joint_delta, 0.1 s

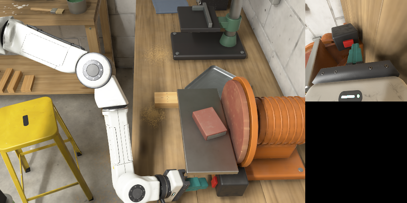R joints 102 80 136 68 155 80 -45, 13 -649 48, 23 -92 -33, -8 32 -94, 0. Torso joints 481. Camera -388 -489 841, 68 -2 -73, -2 -100 0

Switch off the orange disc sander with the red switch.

R502498501487499490504501
